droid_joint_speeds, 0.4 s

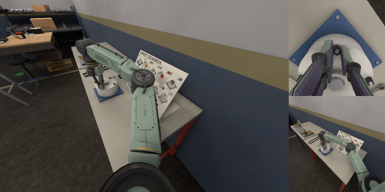R joints 14 102 -81 65 98 -104 -109, 813 208 97, 0 0 -100, 30 95 0, 12. Torso joints 614. Base. Head -8 42. Camera 239 -12 490, 73 -10 -67, -14 -99 0

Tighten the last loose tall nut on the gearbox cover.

[0.06, 0.06, -0.08, 0.09, 0.10, 0.07, 2.28, 1.00, -0.005, 0.000, 0.000, 0.000, 0.00, 0.00]
